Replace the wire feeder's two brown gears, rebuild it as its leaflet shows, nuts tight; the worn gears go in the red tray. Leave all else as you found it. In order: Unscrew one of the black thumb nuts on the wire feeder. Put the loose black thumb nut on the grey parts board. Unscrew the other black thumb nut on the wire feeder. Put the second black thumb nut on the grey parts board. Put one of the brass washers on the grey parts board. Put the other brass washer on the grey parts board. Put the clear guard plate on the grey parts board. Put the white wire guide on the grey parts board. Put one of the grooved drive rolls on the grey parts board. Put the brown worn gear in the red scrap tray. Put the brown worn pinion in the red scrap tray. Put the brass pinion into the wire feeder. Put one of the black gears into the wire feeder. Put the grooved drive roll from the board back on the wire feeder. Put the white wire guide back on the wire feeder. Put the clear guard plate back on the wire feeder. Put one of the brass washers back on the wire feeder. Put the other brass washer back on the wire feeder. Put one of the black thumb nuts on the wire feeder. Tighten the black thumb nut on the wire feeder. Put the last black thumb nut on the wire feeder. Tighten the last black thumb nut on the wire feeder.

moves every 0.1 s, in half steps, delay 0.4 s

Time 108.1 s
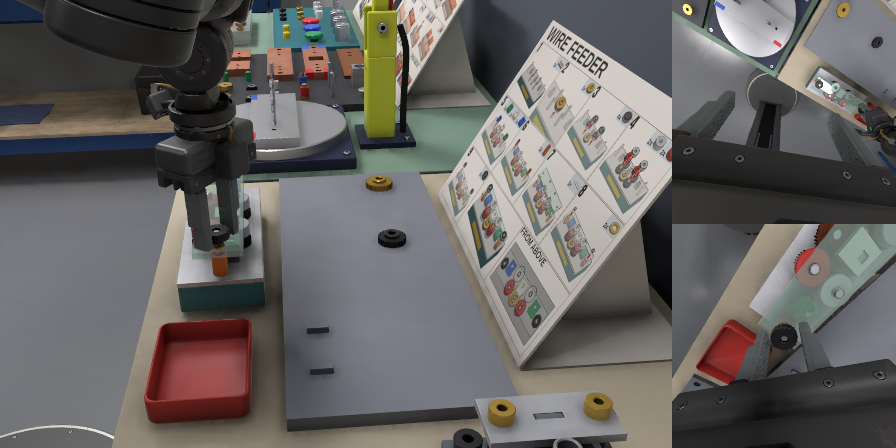C528 R465606435501600500552500585032e466523378 L456519528500600500539500408110e401433564

hold
R500500500500500500497
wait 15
R500500500500500500516
hold
hold
hold
hold
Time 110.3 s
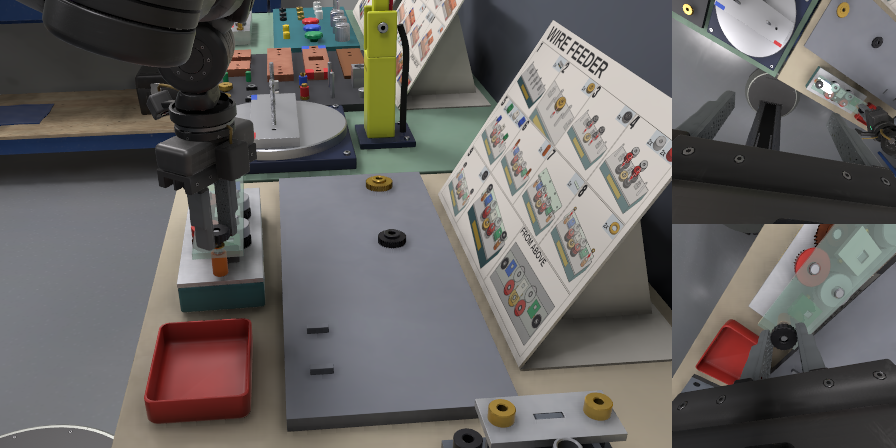C528 R465606435501600500552500585029e466523378 L456519528500600500539500408110e401433564

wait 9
R500500500500506500500
R500500500500528500500
R498500501500552500500
R498500501500564500500
R500498500500564500500
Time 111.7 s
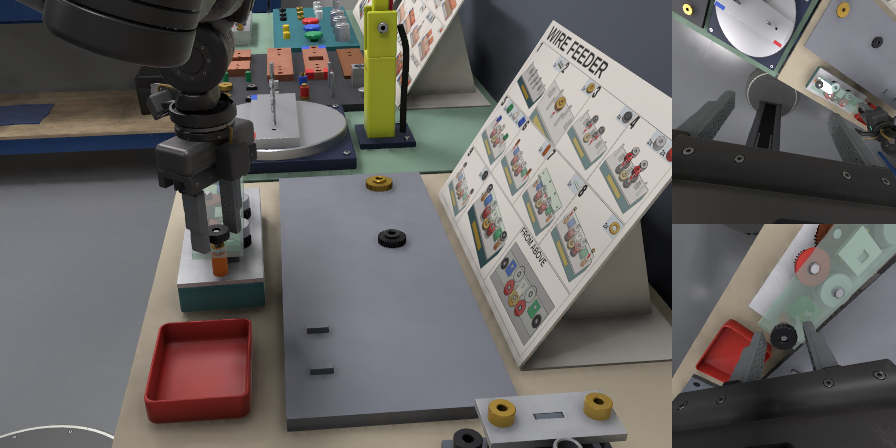C528 R465606435501600500553500585045e466523378 L456519528500600500539500408110e401433564

R500498500502564499500
R500500500502564499500
R500500500500566500500
R501500502500566500500
R501500502500566500500
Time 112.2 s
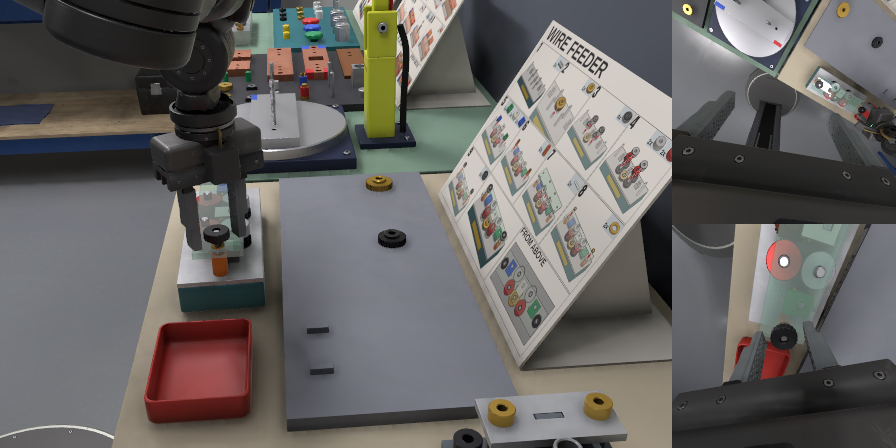C528 R465606435500600500588500547045e466524378 L456519528500600500539500408110e401433564

R500500500500564500500
R500498500500566500500
R500500500499566498500
R498500501499566498500
R498500501502564499500
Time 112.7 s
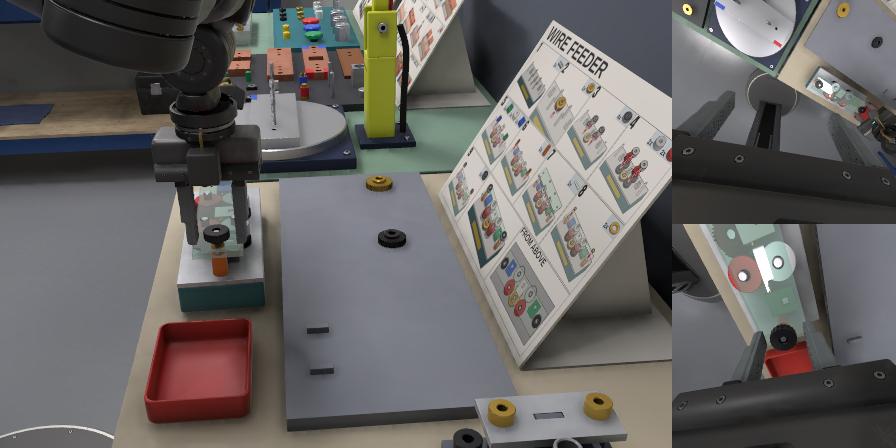C528 R465606436500600500600500491045e466524378 L456519528500600500539500408110e401433564

R500498500502564499500
R500500500500566500500
R500500500500564500500
R500500500500564500500
R500500500500566500500
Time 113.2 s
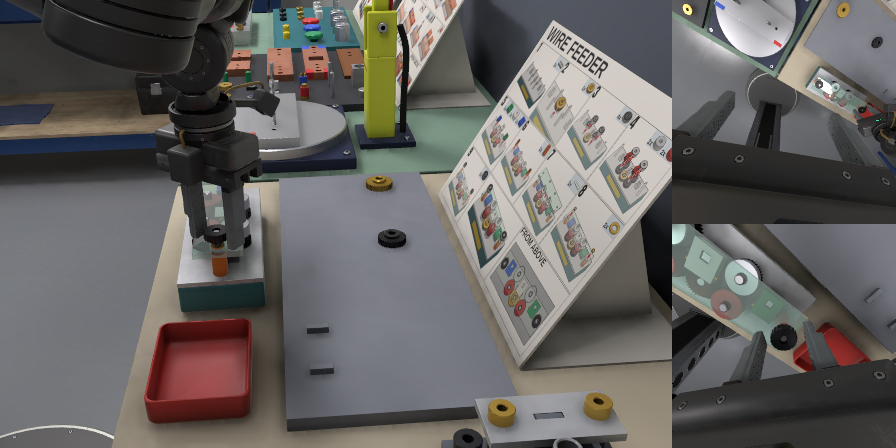C528 R465606435501600500578499437045e466524378 L456519528500600500539500408110e401433564

R499500503500564500500
R499500503500564500500
R500498500502566499500
R500498500502566499500
R499500498500566500500
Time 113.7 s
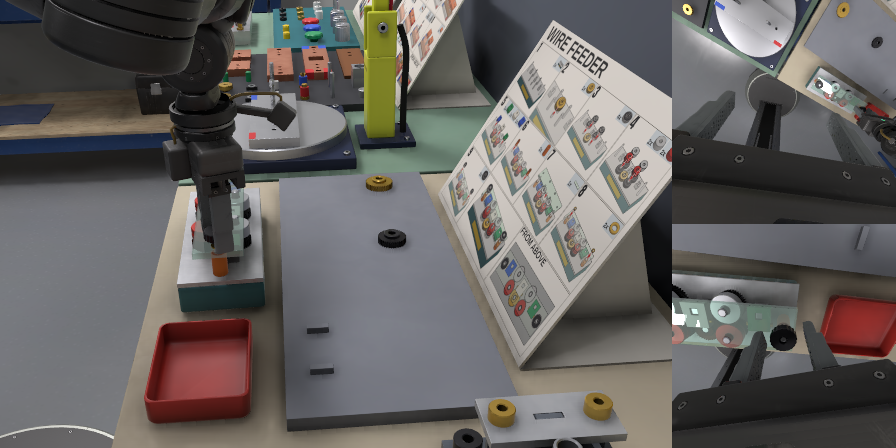C528 R465606436501600500531499405045e466525378 L456519528500600500539500408110e401433564

R498500501500564500500
R500500500500564500500
R500500500500560500500
R500500500500538500500
hold
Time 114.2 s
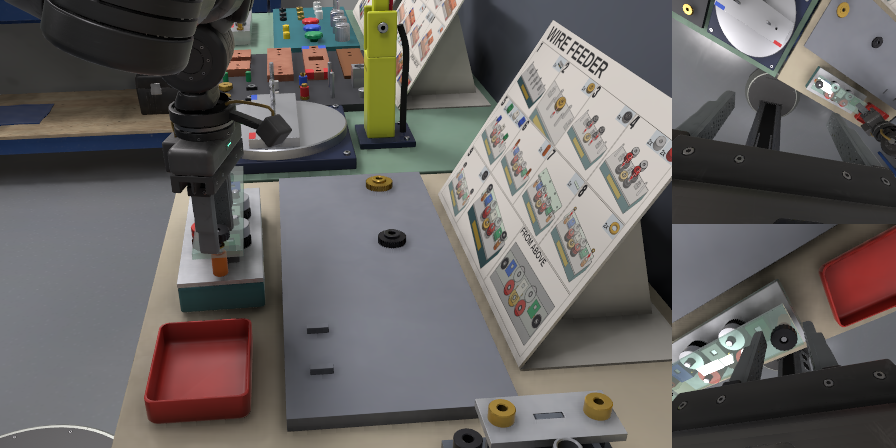C528 R465606435501600500473500404045e466525378 L456519528500600500539500408110e401433564

hold
hold
R498500501
hold
hold
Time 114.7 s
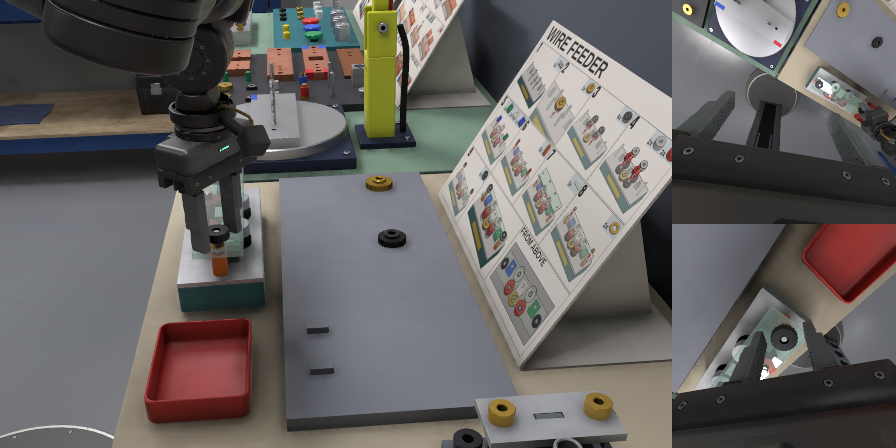C528 R465606436501600500448500415045e466525378 L456519528500600500539500408110e401433564

R500500500500500500497
hold
R500498500500500500497
R500498500500500500497
R500500500500500500497
R500500500500500500497
R498500501500500500497
R498500501500500500497
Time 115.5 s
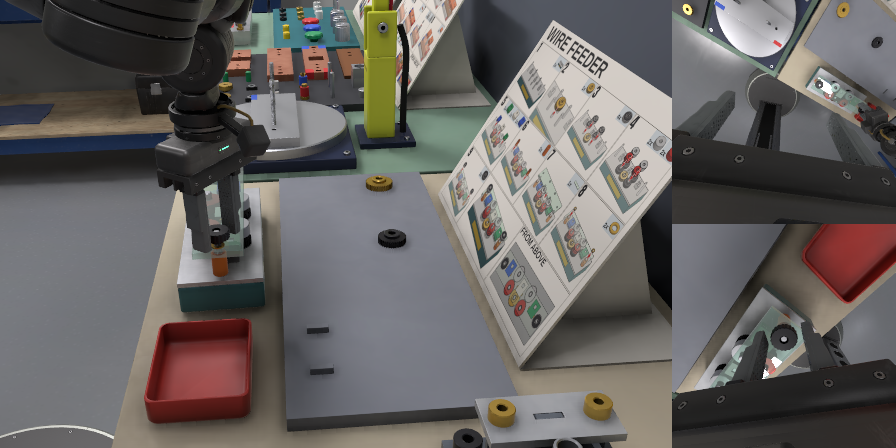C528 R465606435501600500448500415039e466525378 L456519528500600500539500408110e401433564

R500500500500500500497
R500500500500500500497
R500500500500500500497
R500500500500500500497
hold
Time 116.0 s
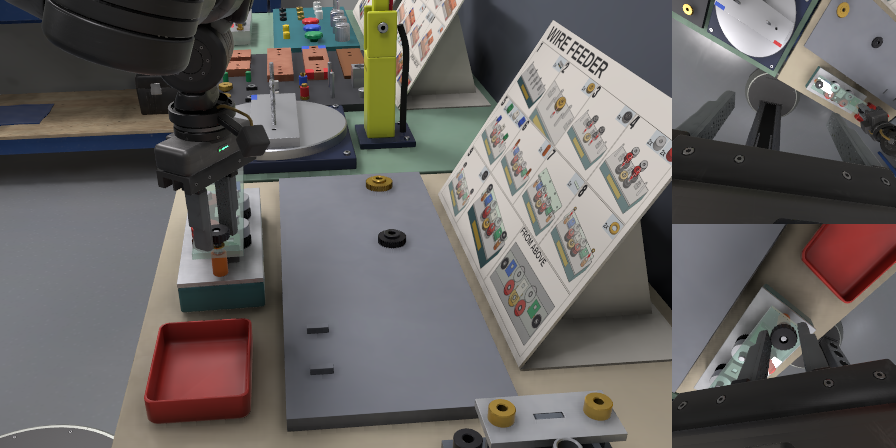C528 R465606435501600500448500415032e466525378 L456519528500600500539500408110e401433564

R500500500500500500497
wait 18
R500500500500496500500
R500500500500486500500
R500500500500474500500
R500500500500468500500
R500500500500468500500
R500500500500468500500
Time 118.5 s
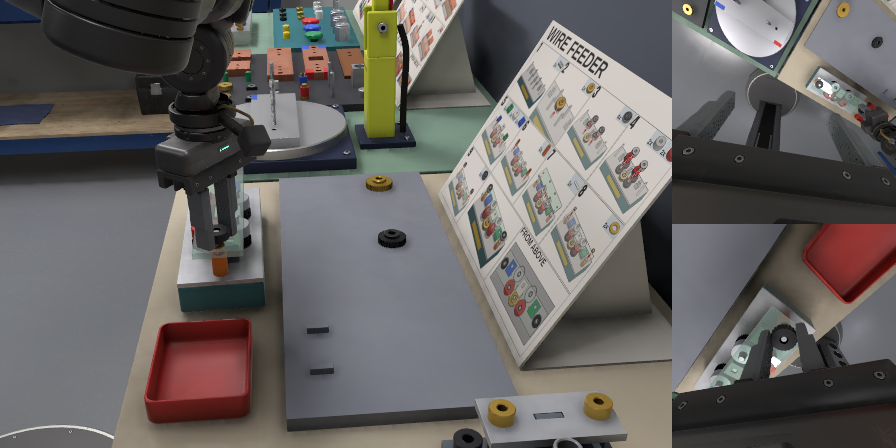C528 R465606435501600500451500413029e466525378 L456519528500600500539500408110e401433564

R500500500500466500500
R500500500500466500500
R500500500498468501500
R500500500498468501500
R500500500500468500500
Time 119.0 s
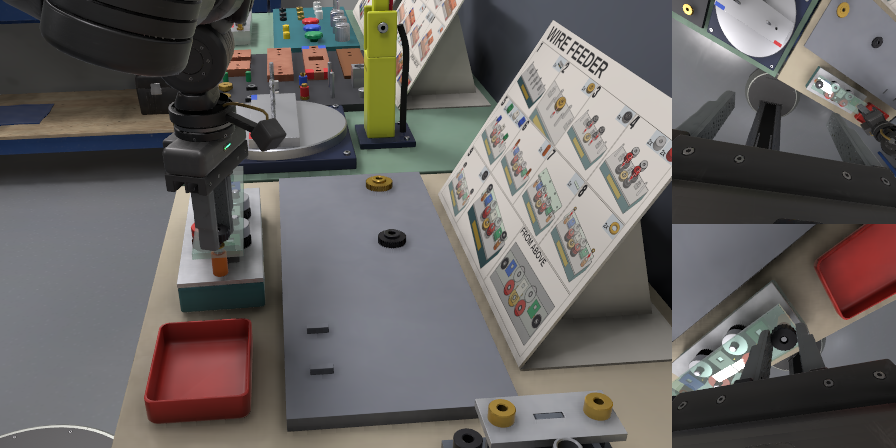C528 R465606436501600500478500402029e466525378 L456519528500600500539500408110e401433564

R500500500500468500500
R500500500499468498500
R500500500500468500500
R500500500500468500500
R500500500500466500500
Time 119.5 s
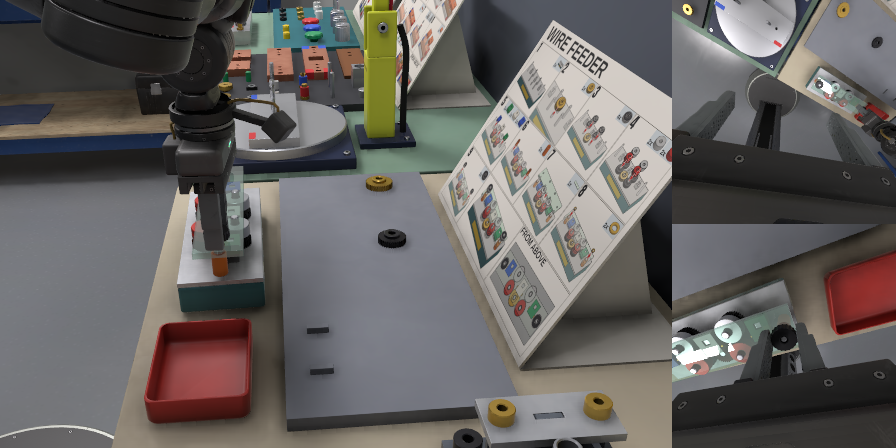C528 R465606436501600500507500400029e466525378 L456519528500600500539500408110e401433564

R500498500500466500500
R500498500500468500500
R500500500500472500500
R500500500500482500500
hold
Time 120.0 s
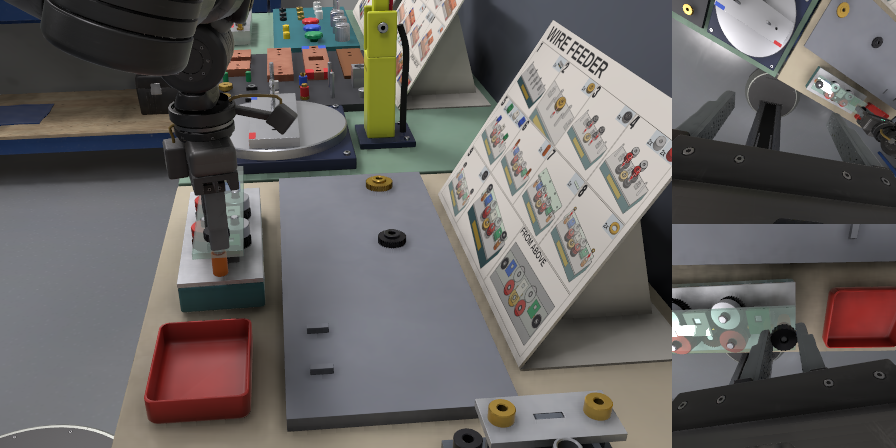C528 R465606436501600500535500407029e466525378 L456519528500600500539500408110e401433564

hold
hold
R500500500500480500500
R500498500500450500500
R500498500498430501500
R500498500497424499500
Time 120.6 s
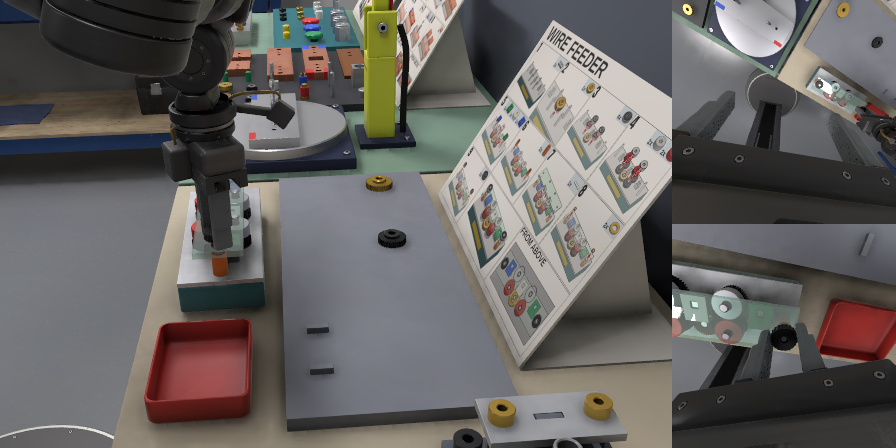C528 R465606436501600500548500412029e466525378 L456519528500600500539500408110e401433564

R500498500500422500500
R500500500500420500500
R498500501500420500500
R500500500500422500500
R500500500500422500500
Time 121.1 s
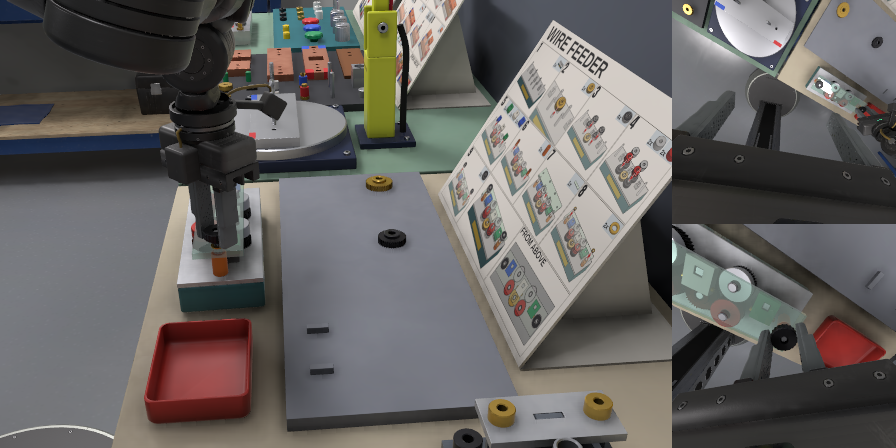C528 R465606436501600500584499446029e466524378 L456519528500600500539500408110e401433564

R500500500498422501500
R500500500498422501500
R500500500500422500500
R498500501500420500500
R498500501500420500500
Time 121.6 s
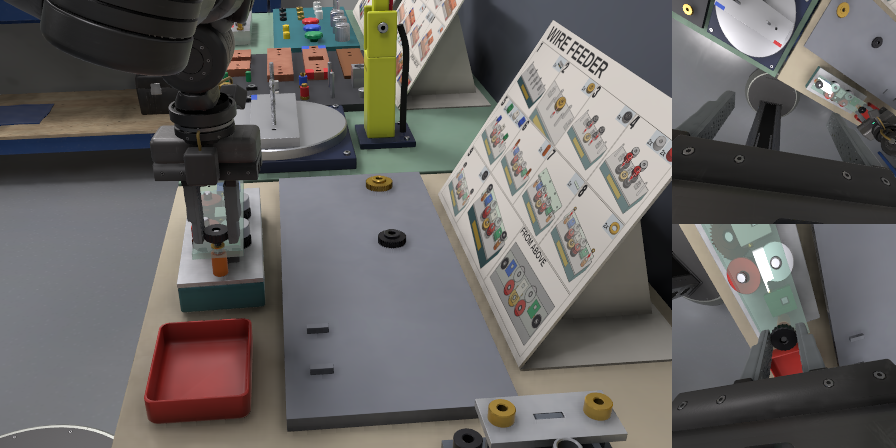C528 R465606436501600500599499513029e466525378 L456519528500600500539500408110e401433564

R500500500498422501500
R499500498498442501500
R500500500500470500500
hold
hold
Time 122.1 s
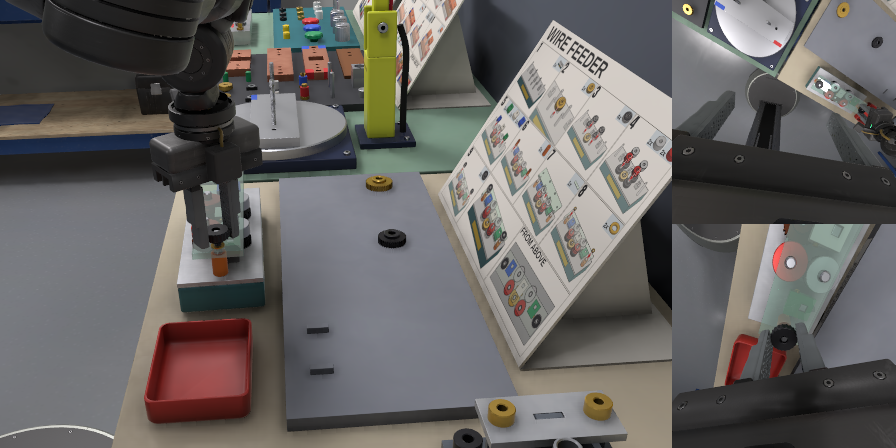C528 R464606436501600500568499574029e466524378 L456519528500600500539500408110e401433564

R500500500500500500500
hold
R500498500
hold
Re503490501
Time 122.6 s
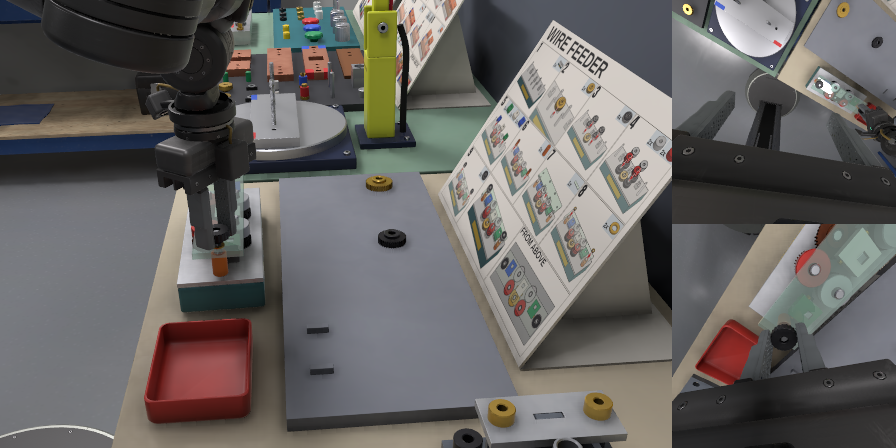C528 R464606436501600500551500586029e466524378 L456519528500600500539500408110e401433564

R500498500
R500496500
Re503492501
hold
R500496500
Re503490501
hold
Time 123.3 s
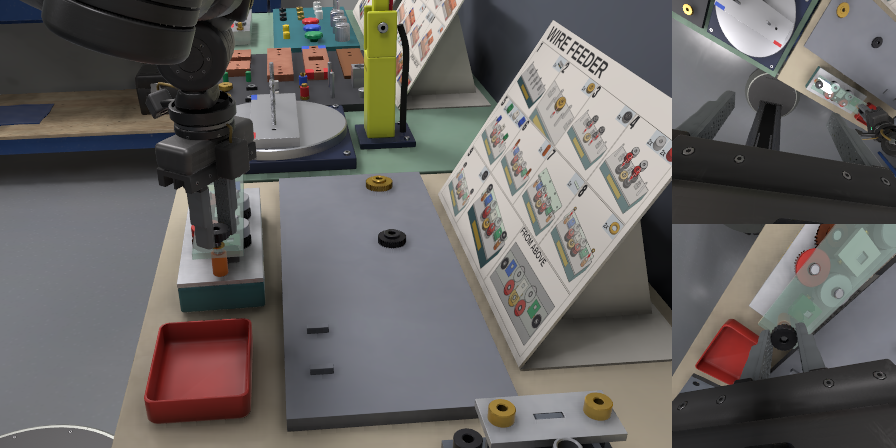C528 R465605435501600500551500586029e466522378 L456519528500600500539500408110e401433564

R498496501
hold
R500498500
hold
hold
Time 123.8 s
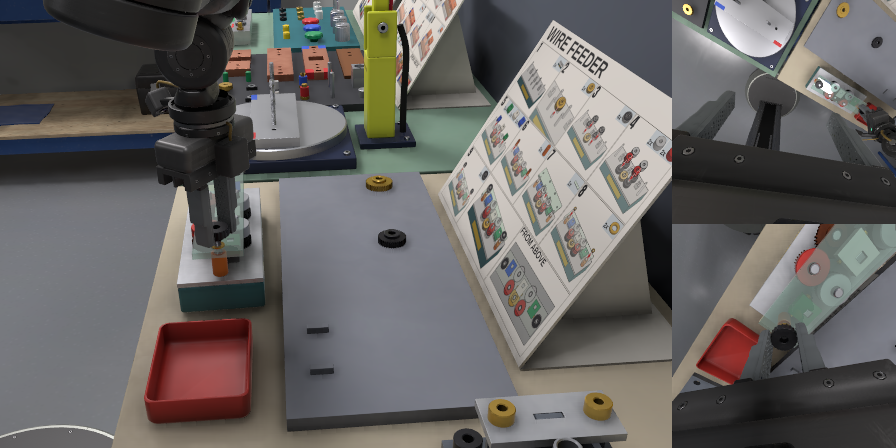C528 R465605435501600500552500586029e467521378 L456519528500600500539500408110e401433564

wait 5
R500502500
R500504500
hold
R498502501
R500504500
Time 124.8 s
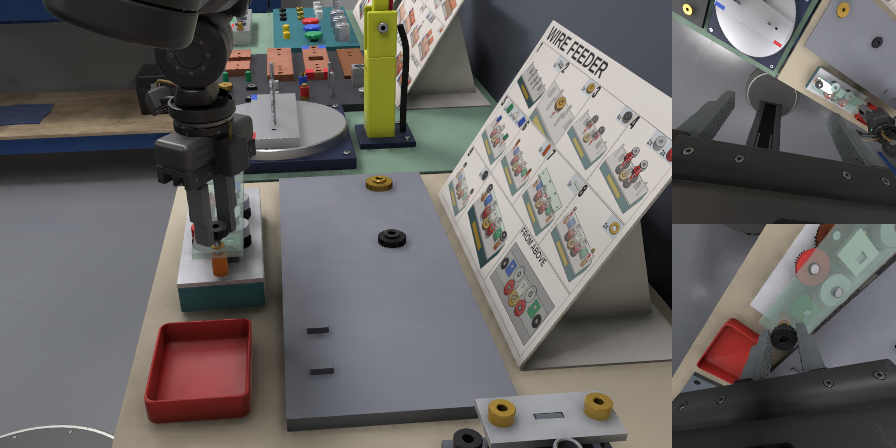C528 R465605435501600500551500586029e467521378 L456519528500600500539500408110e401433564

hold
hold
R500500500500500500516
hold
hold
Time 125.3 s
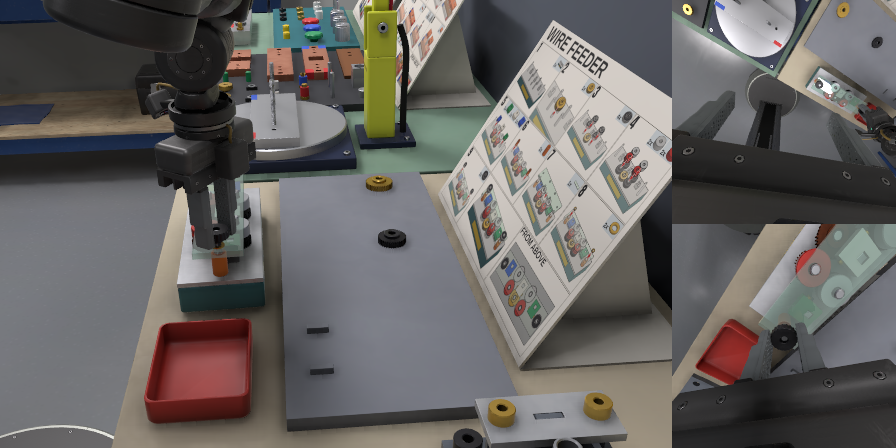C528 R464606436500600500551500586029e467521378 L456519528500600500539500408110e401433564

hold
hold
hold
hold
hold
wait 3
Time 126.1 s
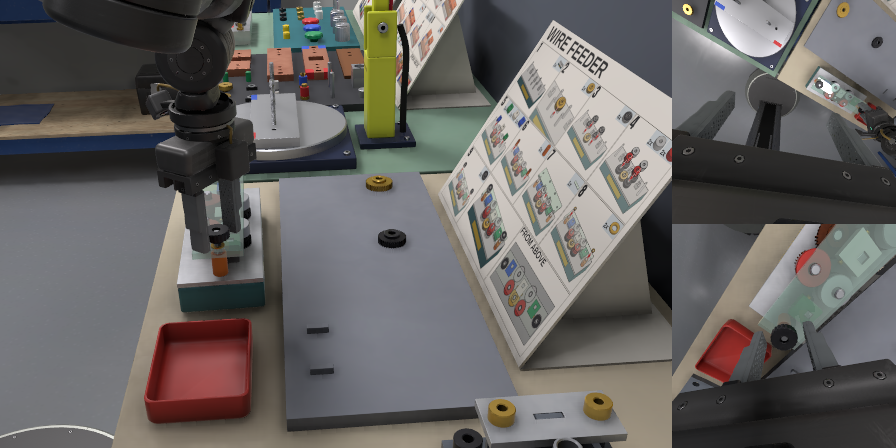C528 R465606435500600500551500586045e467521378 L456519528500600500539500408110e401433564

R500500500500506500500
R500500500500528500500
R498500501500552500500
R498498501500562500500
R500498500500564500500
R500500500500564500500
R500500500500566500500
R500500500502566499500
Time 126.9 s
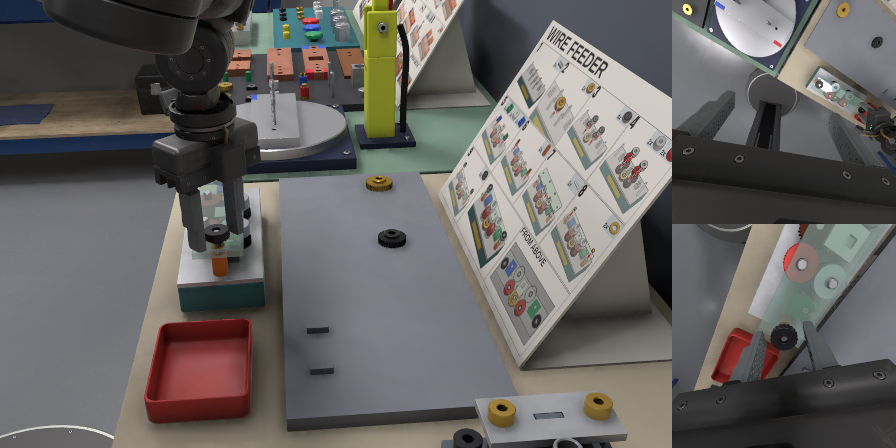C528 R464606436500600500575500567045e467521378 L456519528500600500539500408110e401433564

R500500500501566497500
R499500498499566498500
R498500501500564500500
R498500501500564500500
R500500500500566500500
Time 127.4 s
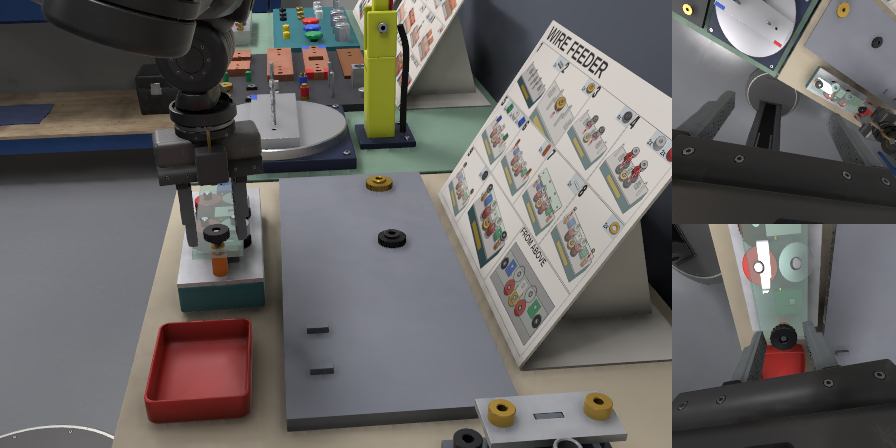C528 R465606436501600500599499515045e466522378 L456519528500600500539500408110e401433564

R500500500500566500500
R500500500502564499500
R501498502502564499500
R501498502500566500500
R501500502500566500500
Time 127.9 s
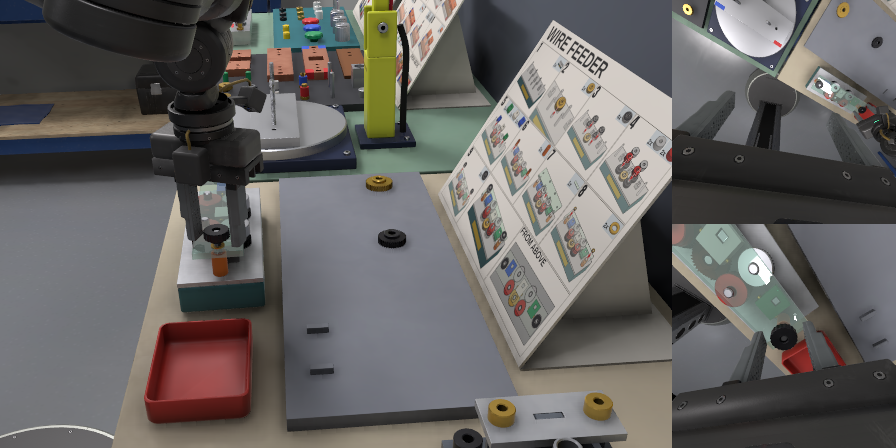C528 R465606435501600500591499458045e466523378 L456519528500600500539500408110e401433564

R500500500500566500500
R500500500500564500500
R497500499500564500500
R498500501500564500500
R498500501500566500500
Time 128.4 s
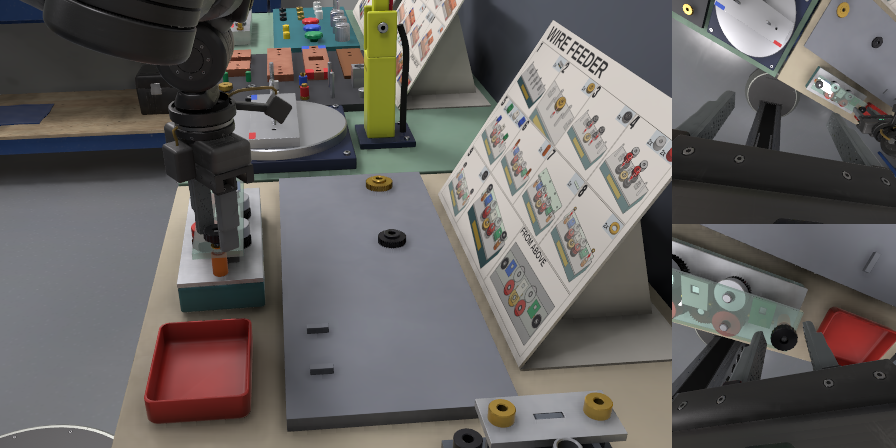C528 R465606436501600500553499415045e466523378 L456519528500600500539500408110e401433564

R500500500500566500500
R500500500499566498500
R500498500499564498500
R499498503502564499500
R499500503502558499500
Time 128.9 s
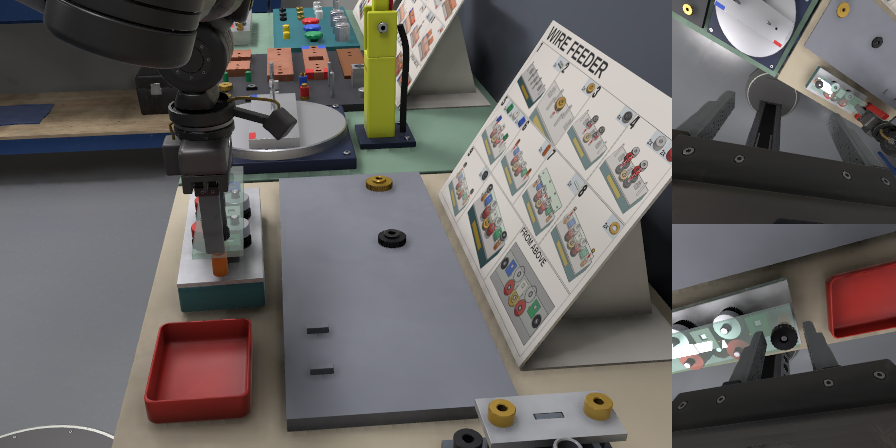C528 R465606436501600499497499400045e466524378 L456519528500600500539500408110e401433564

R500500500500536500500
R500500500500514500500
hold
R500500500
hold
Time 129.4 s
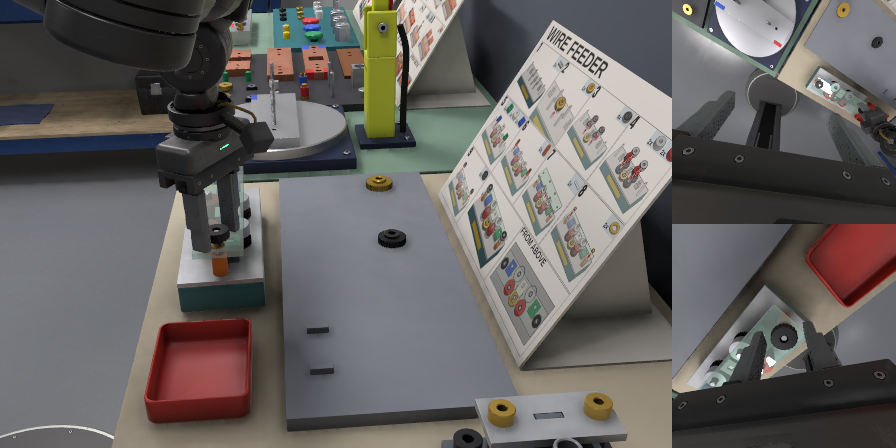C528 R465606436501600499449500414045e466524378 L456519528500600500539500408110e401433564

hold
hold
R500500500500500500497
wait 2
R500500500500500500497
hold
R498498501500500500497
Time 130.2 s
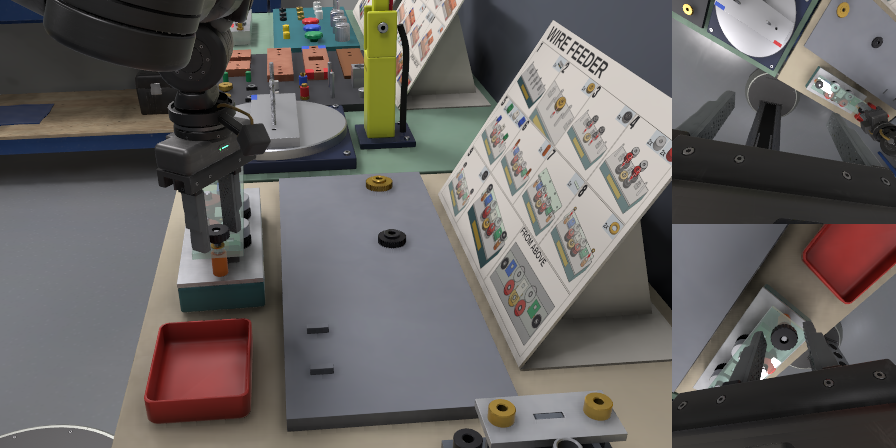C528 R465606436501600499448500414043e466524378 L456519528500600500539500408110e401433564

hold
R500500500500500500497
hold
R500500500500500500497
hold
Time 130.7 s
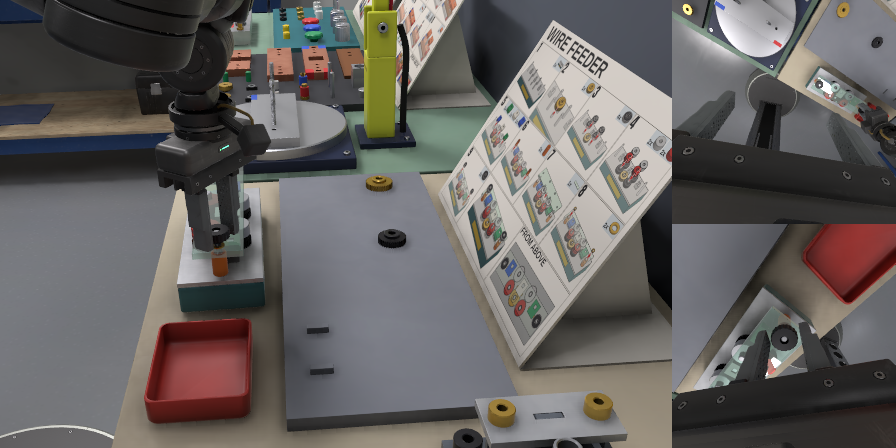C528 R465606436501600499448500414036e466524378 L456519528500600500539500408110e401433564

R500500500500500500497
hold
R500500500500500500497
hold
hold
hold
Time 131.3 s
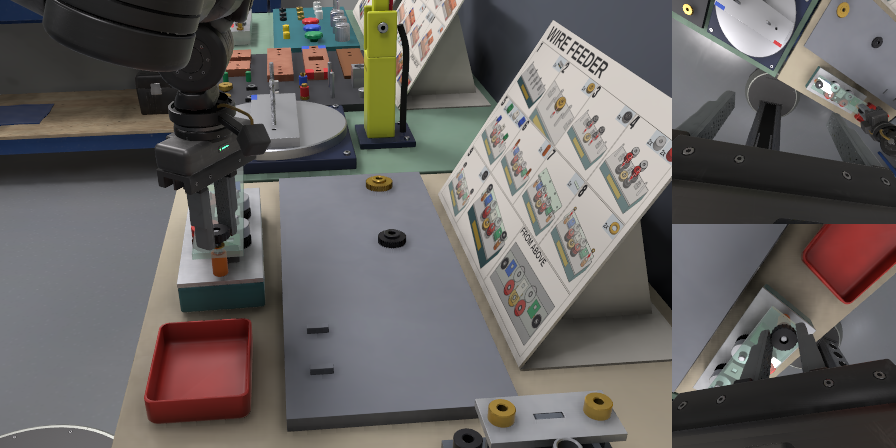C528 R465606435501600499448500414029e466524378 L456519528500600500539500408110e401433564

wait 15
R500500500500492500500
R500500500500464500500
R500500500500434500500
R498500501498418501500
R498498501498414501507
R498498501500416500500
R500498500500416500507
R500500500500414500500
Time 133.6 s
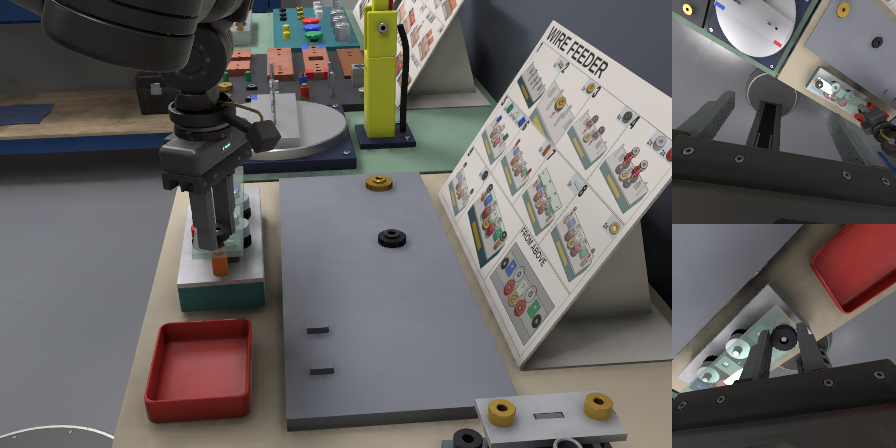C528 R465606435501600500477500403030e466524378 L456519528500600500539500408110e401433564

R500500500498414501500
R500500500498416501500
R500500500499416498500
R500500500499416498500
R500500500500518500500
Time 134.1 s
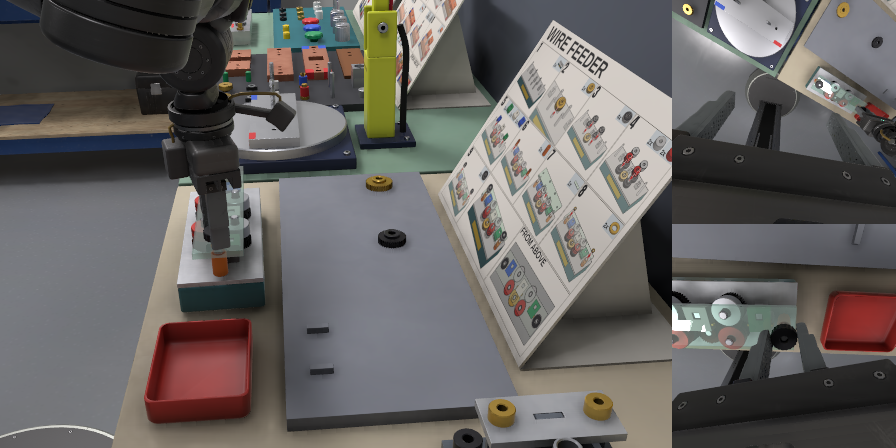C528 R465606436501600500550500413029e466524378 L456519528500600500539500408110e401433564

hold
hold
hold
hold
R500500500500500500516
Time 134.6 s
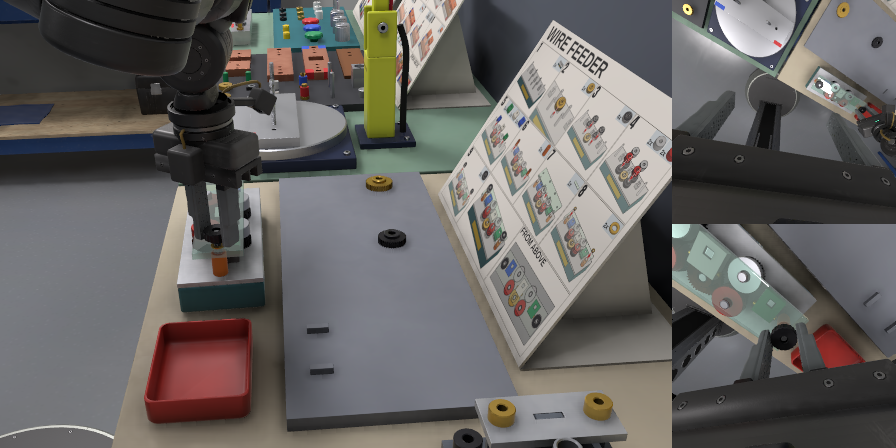C528 R465606436501600500575499433029e466525378 L456519528500600500539500408110e401433564

hold
hold
hold
hold
hold
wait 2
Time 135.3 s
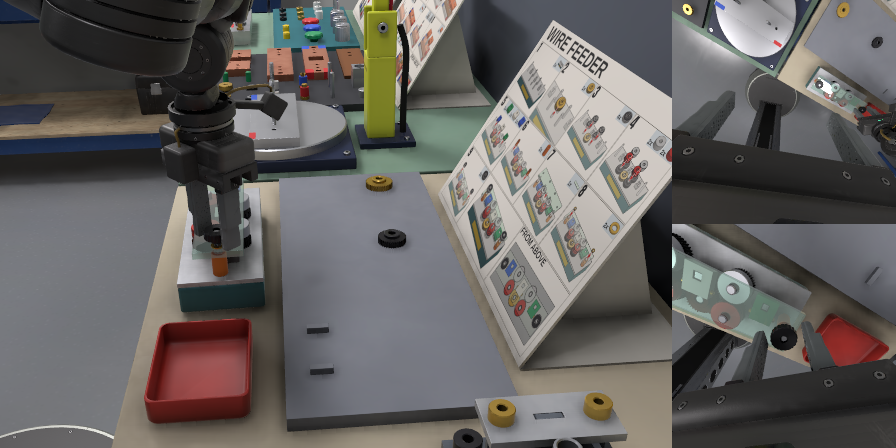C528 R465606436501600500573499431045e466525378 L456519528500600500539500408110e401433564

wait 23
R500500500500484500500e504488501
R500500500500468500500e508478504
R500498500500460500500e508472504
R500498500500460500500e508472506
R500500500500458500500e508474506
R498500501500462500500e508476506
R498498501500476500500
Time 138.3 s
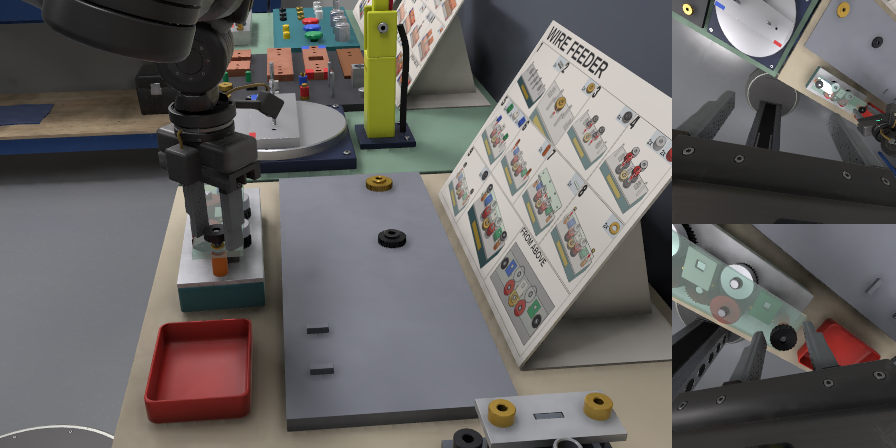C528 R465606435501600500584499445045e467521378 L456519528500600500539500408110e401433564

hold
R500500500
hold
hold
R500500500500500500497
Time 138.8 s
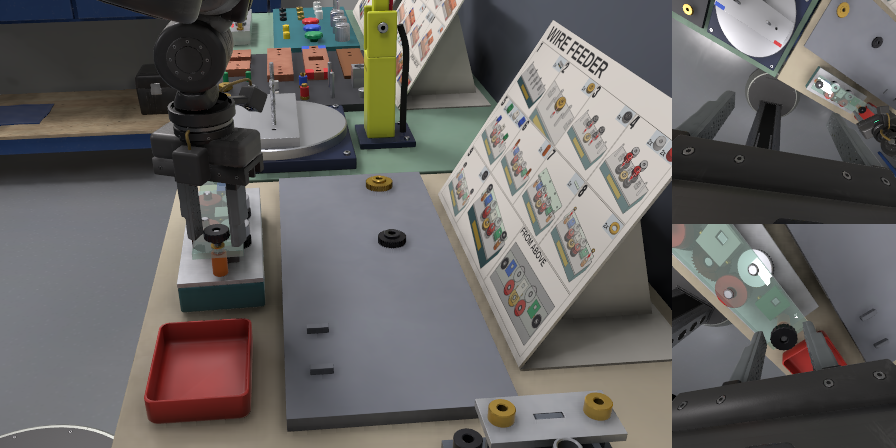C528 R465606436501600500595499468045e468517379 L456519528500600500539500408110e401433564

hold
R500500500500500500497
R500500500500500500497
R498500501500500500497
R498498501500500500497
R500498500500500500497
R500500500500500500497
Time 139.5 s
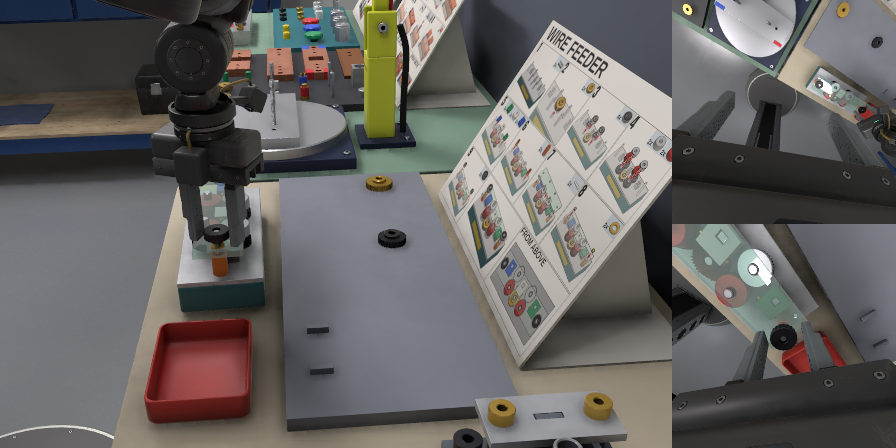C528 R465606435501600500595499468039e468517379 L456519528500600500539500408110e401433564

R500500500500500500497
R500500500500500500497
R500500500500500500497
R500500500500500500497
hold
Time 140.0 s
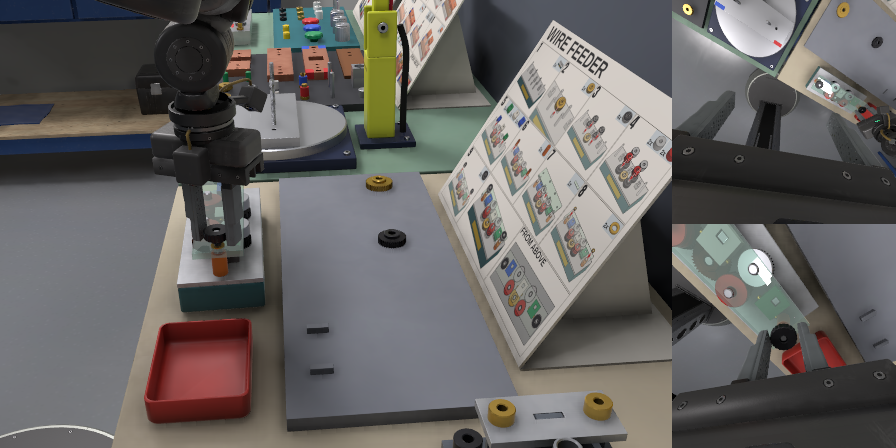C528 R465606435501600500595499468032e468517379 L456519528500600500539500408110e401433564

R500500500500500500497
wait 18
R500500500500496500500
R500500500500486500500
R500500500500480500500
R500500500500478500500
R500500500500478500497
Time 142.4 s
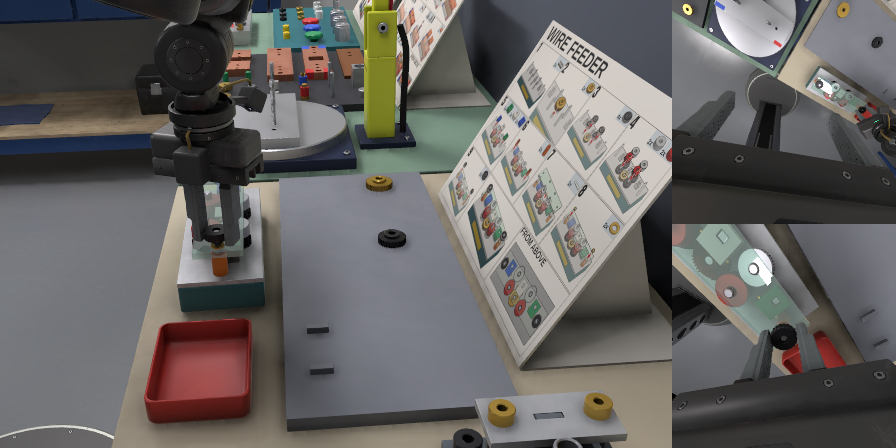C528 R465606435501600500595499469029e468517379 L456519528500600500539500408110e401433564

R500500500500476500500
R500500500500476500500
R500500500498478501500
R500500500498478501500
R501500502500476500500
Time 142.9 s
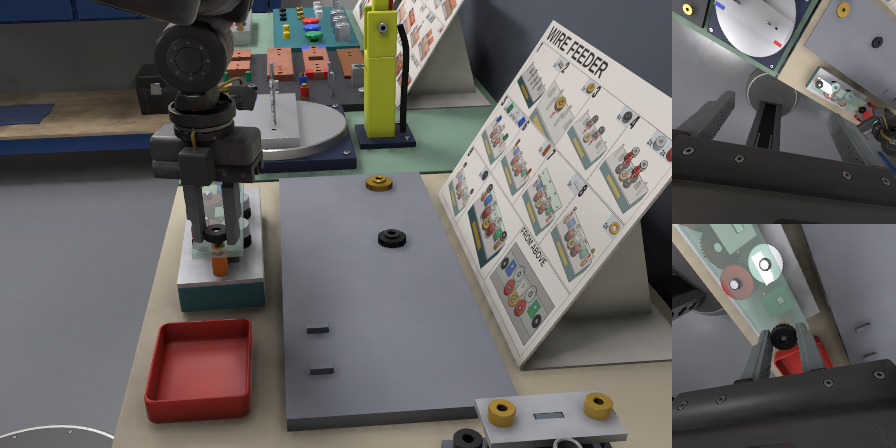C528 R465606435501600501599499488029e468517379 L456519528500600500539500408110e401433564

R501500502500476500500
R500500500500478500500
R500500500500478500500
R500500500500478500500
R500500500500478500500
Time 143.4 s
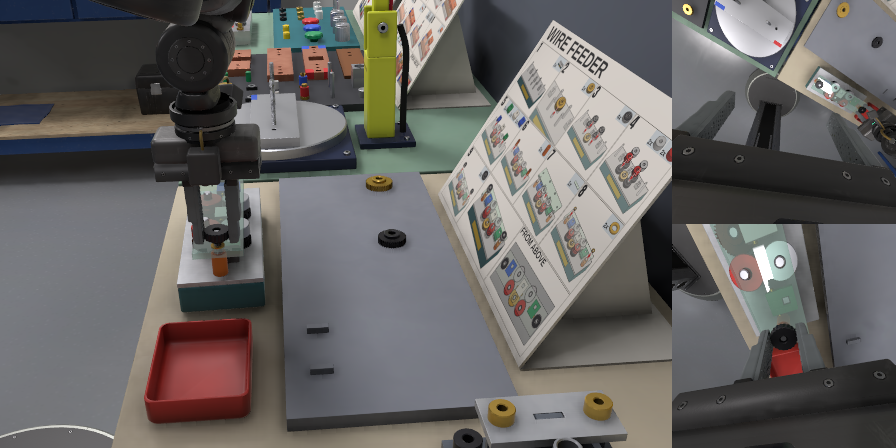C528 R465606436500600500600500509029e468517379 L456519528500600500539500408110e401433564

R500500500500478500500
R500500500500478500500
R500500500500476500500
R500500500500476500500
R500500500500478500500
